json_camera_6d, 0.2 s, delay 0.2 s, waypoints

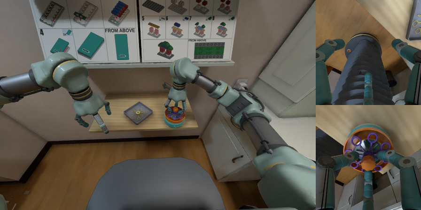R 100 23 596, 1 72 69, 96 -19 18, 42, tips 0 -29 146, 25 14 147, -25 14 147. L -250 75 458, 0 71 70, 31 -67 68, 99, tips 0 58 147, 50 -29 147, -50 -29 147. Base. Head -3 44. Camera 534, 0 -72 -70
{"right": {"position": [0.100, 0.023, 0.596], "rotation": [-0.263, -0.667, 0.697, 0.965, -0.190, 0.182], "gripper": 0.042, "thumb": [0.000, -0.029, 0.146], "index": [0.025, 0.014, 0.147], "middle": [-0.025, 0.014, 0.147]}, "left": {"position": [-0.250, 0.075, 0.458], "rotation": [-0.952, -0.215, 0.217, 0.305, -0.667, 0.680], "gripper": 0.099, "thumb": [0.000, 0.058, 0.147], "index": [0.050, -0.029, 0.147], "middle": [-0.050, -0.029, 0.147]}, "base": [0.000, 0.000, 0.000], "head": [-0.049, 0.769]}

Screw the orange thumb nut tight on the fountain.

{"right": {"position": [0.099, 0.022, 0.596], "rotation": [-0.260, -0.668, 0.698, 0.966, -0.188, 0.180], "gripper": 0.042, "thumb": [0.000, -0.029, 0.146], "index": [0.024, 0.014, 0.147], "middle": [-0.024, 0.014, 0.147]}, "left": {"position": [-0.249, 0.075, 0.458], "rotation": [-0.954, -0.210, 0.213, 0.299, -0.670, 0.679], "gripper": 0.100, "thumb": [0.000, 0.058, 0.147], "index": [0.050, -0.028, 0.147], "middle": [-0.050, -0.028, 0.147]}, "base": [0.000, 0.000, 0.001], "head": [-0.049, 0.769]}
